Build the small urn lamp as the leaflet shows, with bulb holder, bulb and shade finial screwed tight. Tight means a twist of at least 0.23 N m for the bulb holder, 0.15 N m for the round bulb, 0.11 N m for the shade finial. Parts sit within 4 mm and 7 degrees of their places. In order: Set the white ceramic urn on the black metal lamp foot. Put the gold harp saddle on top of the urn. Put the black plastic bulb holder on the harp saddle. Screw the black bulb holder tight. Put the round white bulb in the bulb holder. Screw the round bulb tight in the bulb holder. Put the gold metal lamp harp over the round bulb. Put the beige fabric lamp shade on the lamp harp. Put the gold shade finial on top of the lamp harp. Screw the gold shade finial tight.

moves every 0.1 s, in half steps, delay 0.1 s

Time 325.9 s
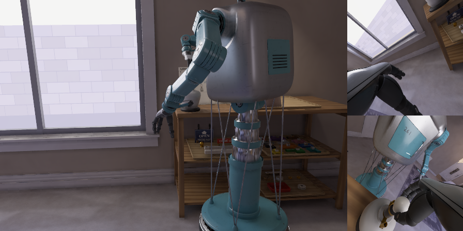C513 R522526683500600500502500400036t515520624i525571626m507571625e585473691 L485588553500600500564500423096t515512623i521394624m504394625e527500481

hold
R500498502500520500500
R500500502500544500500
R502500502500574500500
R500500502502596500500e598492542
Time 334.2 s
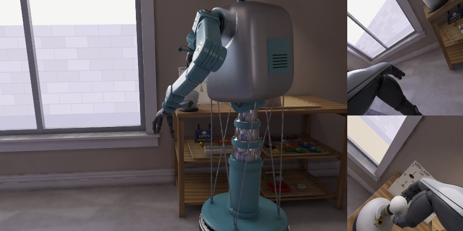C513 R522527684500600500500500600039t515514625i523571626m506566626e585463691 L485588553500600500564500423096t515512623i521394624m504394625e527500481

R498502500500552500500m500494500e463506477
R500500500500550500500m500494500e467500476
R500500498500536500500t501508499i500496499m500498498e473490481
R500500500502520500500t501516498i500493499m500496497e484488488
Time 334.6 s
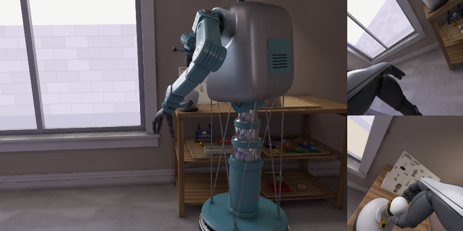C513 R522527684500600500532500595037t515514624i523570625m506561626e579463687 L485588553500600500564500423096t515512623i521394624m504394625e527500481

Rt502522497i499491498m500493496
R498496502500502500500t503521496i499492498m500492496
Rm500491496
hold
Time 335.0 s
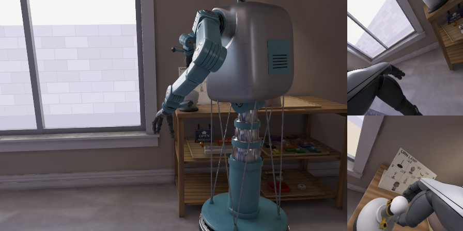C513 R522527683500600500535500593032t514518624i523568625m506561625e578462686 L485588553500600500564500423096t515512623i521394624m504394625e527500481

Rt502512498i500495499m500495498
Rt500502500i500499500m500499500
Rt500499500i500501500m500501500
Rt500499500i500502500m500502500
Rt500499500i500502500m500502500
Rt500499500i500503500m500503500
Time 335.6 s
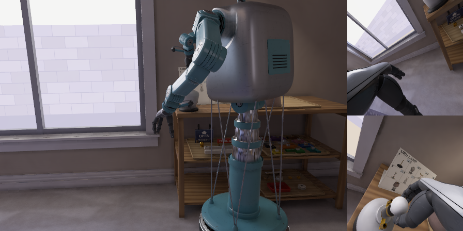C513 R521527684500600500535500594038t513514624i524569625m507564625e578462686 L485588553500600500564500423096t515512623i521394624m504394625e527500481

Rt501495500i500509500m500511500
Rt502490500i500512500m500520500
Rm500516500
Rt501497500i500505500m500508500
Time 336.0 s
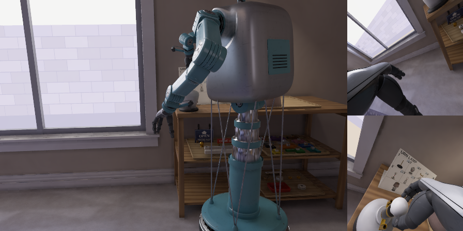C513 R521527684500600500535500594061t515506624i524581625m507581626e578462686 L485588553500600500564500423096t515512623i521394624m504394625e527500481

Rt500503500
Rt500505500
Rt500505500
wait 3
R500500500500496500500
R496500501500490500500
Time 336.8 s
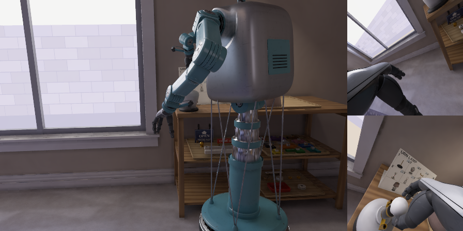C513 R521527684500600500535500594057t515511624i524582625m507583626e578462686 L485588553500600500564500423096t515512623i521394624m504394625e527500481

R494500499500480500500
R492498497500468502500
R494496497500464502500
R498498498500470500500
